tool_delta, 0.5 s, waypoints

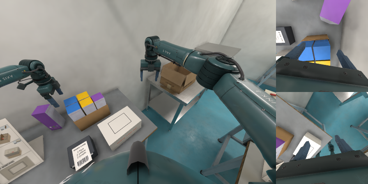R 70 333 496, 0 100 0, 100 0 1, 82. L -481 402 388, 0 100 0, -38 0 93, 104. Base. Head 0 42. Camera 651, 0 67 74, 100 0 0

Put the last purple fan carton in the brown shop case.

R500500500 L611509498499500518500 B500500500 E501500
